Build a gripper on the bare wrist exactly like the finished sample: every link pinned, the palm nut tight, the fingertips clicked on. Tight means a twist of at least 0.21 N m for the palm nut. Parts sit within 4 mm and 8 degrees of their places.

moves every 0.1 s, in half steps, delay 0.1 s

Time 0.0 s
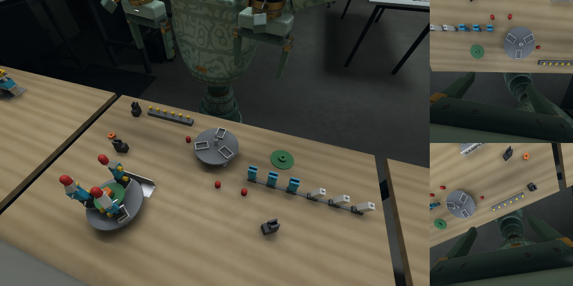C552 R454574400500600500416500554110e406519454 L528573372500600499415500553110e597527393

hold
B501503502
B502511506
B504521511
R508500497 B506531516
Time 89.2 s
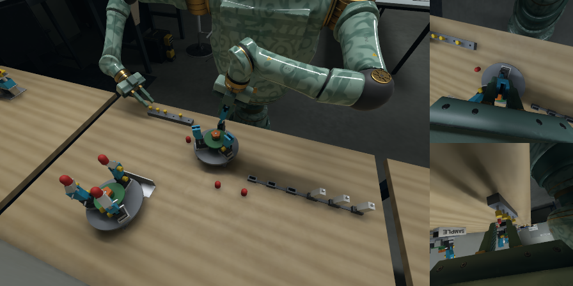C552 R430638416567558453557500582022e413558491 L506618376477597507591524467020e586571346

R501504502 L501508497
R501504502 L502506499497500497500
R500504500 L502502499495500491500
R500506500 L500502500494500485500
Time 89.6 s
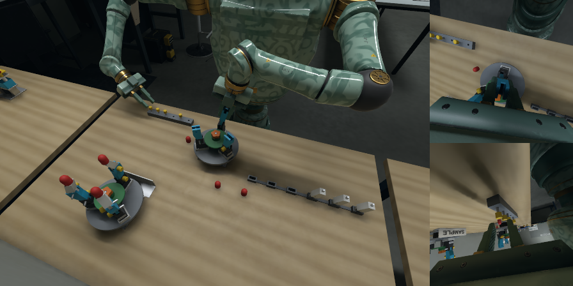C552 R430639416567558453557500582026e413558491 L506619375480598505592521467020e584570346

R502506499 L498502501493500481500
R502504499 L498504501494500483500
R502502499 L498504501494500485500
R500502500 L496506501495500487500
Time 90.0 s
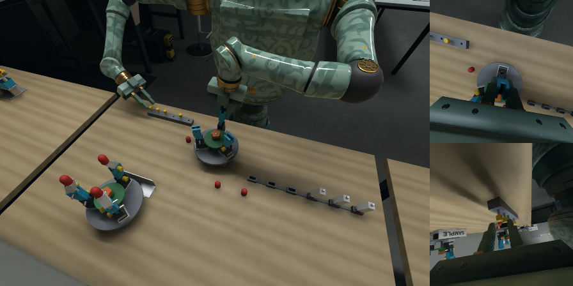C552 R430641416567558453557500582026e412559490 L505620376492600501594508466020e576565347

R500502500497500499500 L498508501496500489500
R503504501 L499508503496500491500
R503504501500500500500 L499508503498500494500
R501504502 L498510501
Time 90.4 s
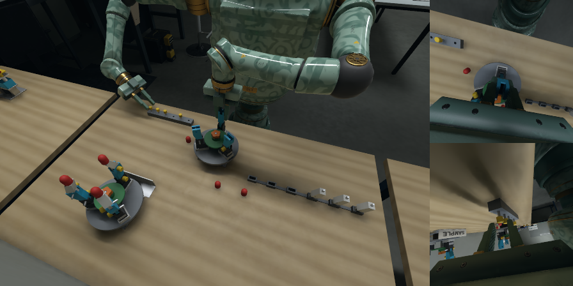C552 R430642416567557453557501582026e412559489 L505622376499600499594500466020e571564349

R500506500 L500510500
R500506500 L500512500
R500504500 L500510500
L500506500
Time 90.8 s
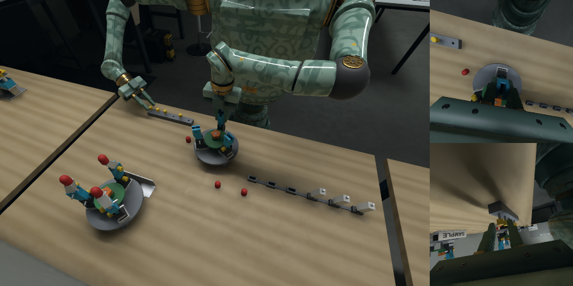C552 R430643416567557453557501582026e412559488 L505625376499600499594500466020e571566349

hold
hold
R502500499 L500502500500500500520
hold
hold
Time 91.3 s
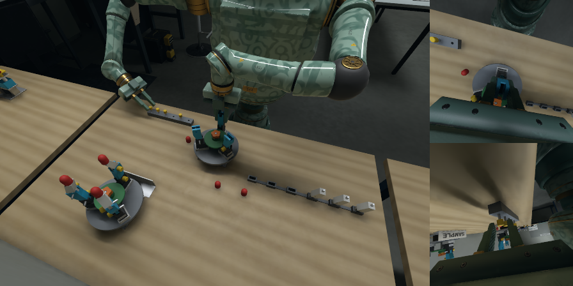C552 R430643416567557453557500582026e412559488 L505625376500600499594500466040e571566349

hold
R501494502 L503492501
R501480502 L502478499
R500462500501500502500 L504462499
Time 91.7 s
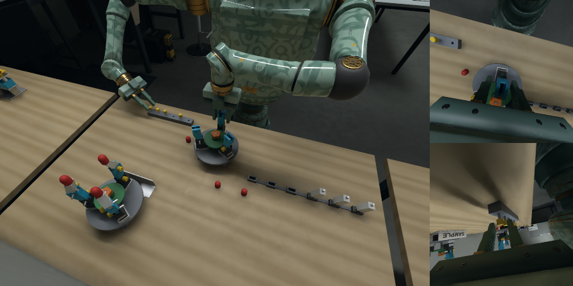C552 R430641416567557453557500582026e412559490 L505623376499600499594500466040e571564349

R500444500503500503500 L507444497
R501454502508500510500 L523442483500496500500
R501492502514500520500 L554458461500490500500
R502522499515500522500 L580478440500480500500
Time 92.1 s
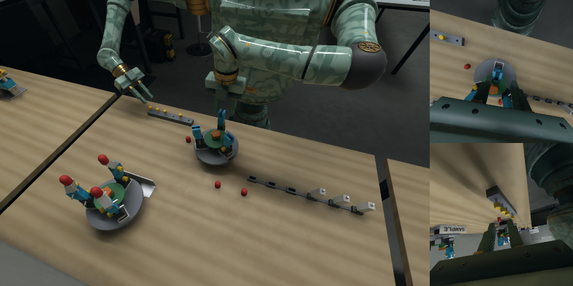C552 R430634416562565456557500582026e415555495 L511612372499600498595500469040e578556346

R501528497509500514500 L595490428500464500500
R500520500 L600500424501452497500e617496488
R501510502 L600508426501442497500e613502498
L602512425499436498500
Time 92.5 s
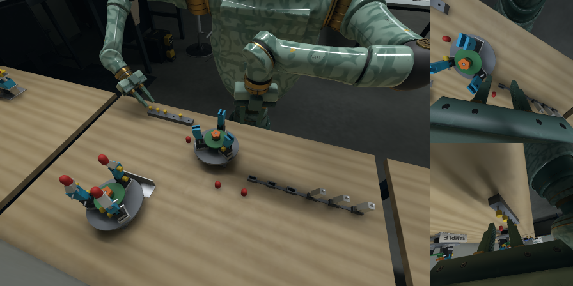C552 R430638416558571459557500582026e414556494 L532612355499600499600501503040e603555343

L602514425499436498500
L601516423499436498500
L601520423499434498500
L600524426500436500500
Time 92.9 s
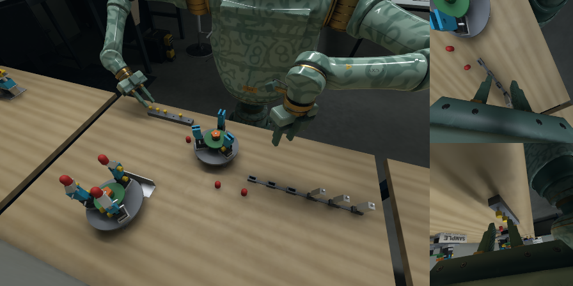C552 R430638416558571459558500582026e414556494 L554615339500600498586501550040e626555348

L598526427500436500500
L598528427499436498500
L598530425499440498500
L595534428499450498500
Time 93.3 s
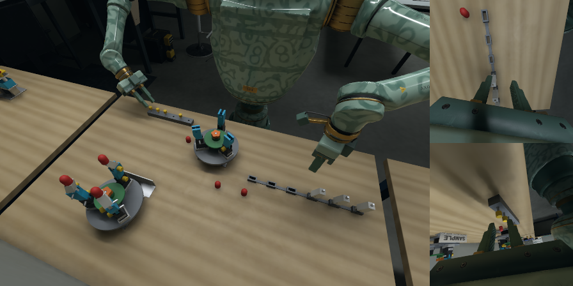C552 R430638416558571459558500582026e414556494 L573620325500600499558501581040e638557353

L592540431500462500500
L575548444500476500500
L552556461497488499500
L526552479497496499500
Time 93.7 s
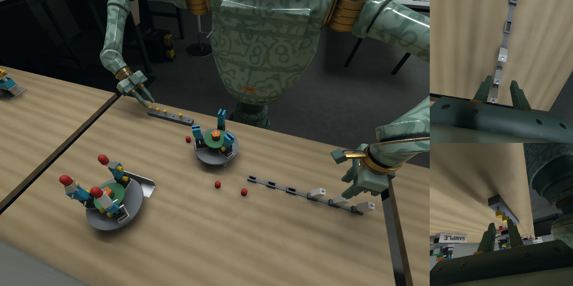C552 R430638416558571459558500582026e414556494 L593632311500600499535501594040e645562358

L508538493
L499522498
L498510501
hold
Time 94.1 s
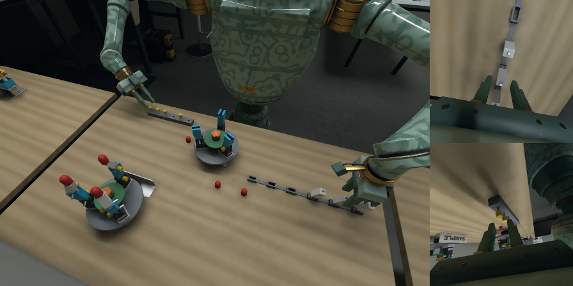C552 R430638416558571459557500582026e414556494 L594638309501600499535501594040e644564358

hold
hold
R500510500
R498522501
R498524501
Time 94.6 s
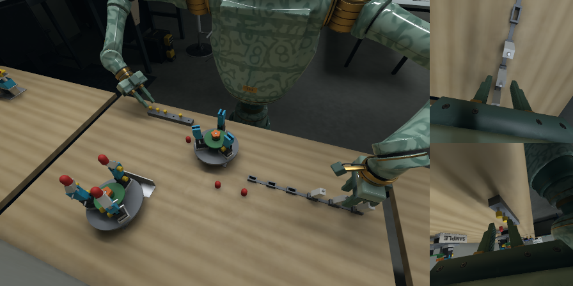C552 R430640416558571459557500582026e413557492 L594638310501600499535501594040e644564358

R501518502
R501510502
hold
hold
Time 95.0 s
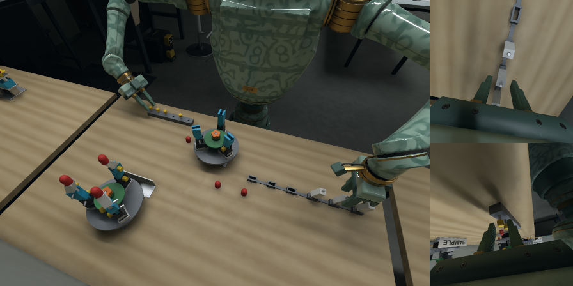C552 R430643416558571459557500582026e413557491 L594638309501600499535501594040e644564358

hold
R500498500500500500475
hold
hold
hold
